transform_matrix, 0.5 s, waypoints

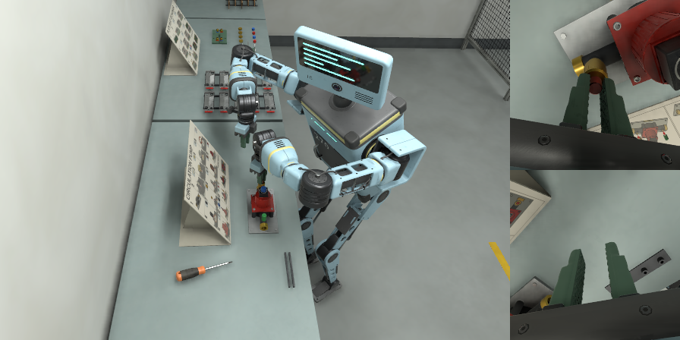R 348 -264 121, 0 0 -100, -82 -57 0, 23. L 386 -59 101, 0 0 -100, 91 41 0, 13. Base. Camera 1012 868 1260, -38 -60 -70, -86 50 4
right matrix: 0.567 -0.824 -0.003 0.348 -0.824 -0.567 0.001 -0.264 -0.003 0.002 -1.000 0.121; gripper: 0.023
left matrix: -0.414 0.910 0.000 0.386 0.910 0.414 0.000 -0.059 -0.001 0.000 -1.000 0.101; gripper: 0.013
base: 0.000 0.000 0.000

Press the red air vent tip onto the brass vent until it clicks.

right matrix: 0.567 -0.824 -0.003 0.349 -0.824 -0.567 0.001 -0.264 -0.003 0.002 -1.000 0.121
left matrix: -0.411 0.911 0.000 0.387 0.911 0.411 -0.001 -0.059 -0.001 -0.001 -1.000 0.088; gripper: 0.007
